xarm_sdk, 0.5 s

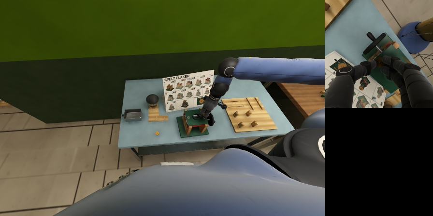R 472 -391 177, 0 -1 -100, -63 77 -1, 12, tips 0 -18 177, 15 17 178, -15 16 178. Base. Camera 124 -23 886, 53 -11 -84, -20 -98 0
arm.set_servo_cartesian([471.9, -390.5, 176.9, -179.6, -0.2, -140.7])
arm.set_gripper_position(69)
arm.move_thumb(0.0, -18.3, 176.8)
arm.move_index(15.2, 17.3, 178.4)
arm.move_middle(-15.2, 16.0, 178.0)
base.move(0.0, 0.0, 0.0)

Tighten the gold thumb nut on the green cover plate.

arm.set_servo_cartesian([469.6, -391.0, 175.1, -179.9, 0.1, -178.1])
arm.set_gripper_position(77)
arm.move_thumb(0.0, -18.6, 175.9)
arm.move_index(15.2, 18.1, 178.8)
arm.move_middle(-15.2, 17.1, 178.0)
base.move(0.1, 0.0, 0.0)
